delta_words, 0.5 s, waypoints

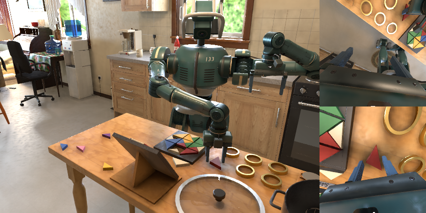R 226 565 850, 0 100 0, 99 0 -11, 53. L 447 308 973, 0 100 0, -95 0 31, 110. Base. Camera 590, 0 36 93, 100 1 0

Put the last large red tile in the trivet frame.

R down 4 away 1 tipaway 0 L right 0
